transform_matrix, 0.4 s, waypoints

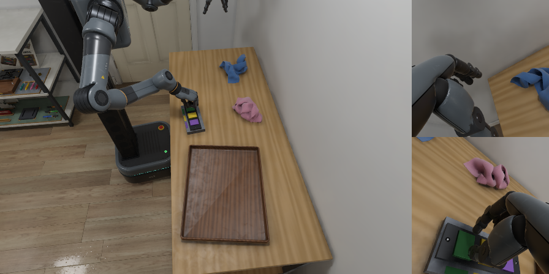R 340 -284 65, 3 0 -100, 97 -26 3, 9, tips 17 29 124, 25 64 125, 6 44 75, -13 40 67. L 588 146 312, 0 0 -100, -100 0 0, 96, tips 17 13 122, 29 -106 123, 6 -107 125, -18 -107 121. Base. Camera 208 -1118 953, 14 57 -81, 97 -25 -1
right matrix: 0.259 0.965 0.026 0.340 0.966 -0.259 0.000 -0.284 0.007 0.025 -1.000 0.065; gripper: 0.009; thumb: 0.017 0.029 0.124; index: 0.025 0.064 0.125; middle: 0.006 0.044 0.075; ring: -0.013 0.040 0.067
left matrix: 0.001 -1.000 -0.001 0.588 -1.000 -0.001 0.000 0.146 0.000 0.001 -1.000 0.312; gripper: 0.096; thumb: 0.017 0.013 0.122; index: 0.029 -0.106 0.123; middle: 0.006 -0.107 0.125; ring: -0.018 -0.107 0.121
base: 0.000 0.000 0.000

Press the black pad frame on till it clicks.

right matrix: 0.261 0.965 0.024 0.337 0.965 -0.261 -0.002 -0.335 0.004 0.024 -1.000 0.065; thumb: 0.017 0.029 0.123; index: 0.025 0.063 0.125; ring: -0.013 0.040 0.066
left matrix: 0.001 -1.000 -0.001 0.588 -1.000 -0.001 0.000 0.146 0.000 0.001 -1.000 0.311
base: 0.000 0.000 -0.001
